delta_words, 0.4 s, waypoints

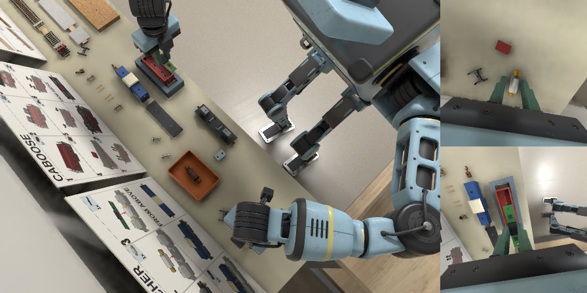R -150 771 534, 0 100 -1, 73 1 68, 17. L 71 870 78, 2 100 -1, 73 -3 -68, 31. Camera 888, 1 94 34, 100 -1 0

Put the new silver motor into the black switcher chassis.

R right 0 close 17 L right 0 cw 1 close 31
